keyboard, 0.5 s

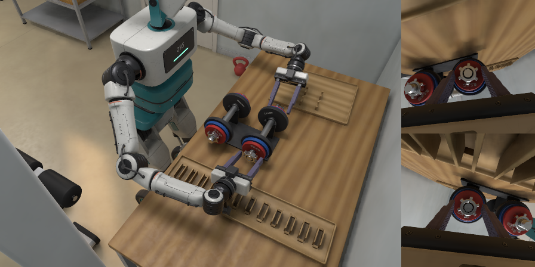R 163 902 654, 53 26 81, -85 16 50, 70. L 309 900 903, -39 52 -76, 85 -11 -52, 70. Base. Camera 988, -1 76 65, 100 1 0

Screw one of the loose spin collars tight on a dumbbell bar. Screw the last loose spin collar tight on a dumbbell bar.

R> a1 w1 k9 l15 L> i9 j15
